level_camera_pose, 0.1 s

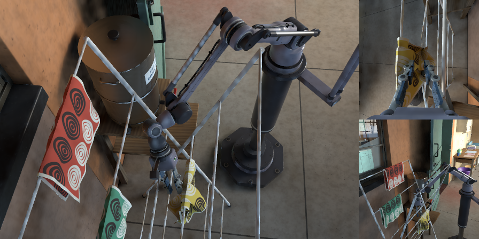R -68 1130 387, 23 84 -50, -94 32 11, 24. Camera 1940, -4 87 50, 100 4 0
R483783347523584450406532511024

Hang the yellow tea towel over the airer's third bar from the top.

R482779349518585450404527511024
